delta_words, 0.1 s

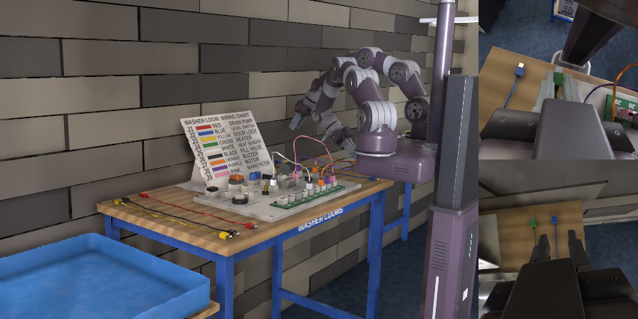R 259 310 2309, -44 83 34, 59 -1 81, 32. L 473 378 1970, 61 69 -40, -54 0 -84, 17. Base. Camera 479, 0 20 98, 100 -1 0

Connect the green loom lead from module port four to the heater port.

R left 21 down 23 near 3 tipaway 1 cw 3 tipleft 1 L left 24 up 42 tipaway 1 ccw 2 tipleft 2 close 17 B500500500
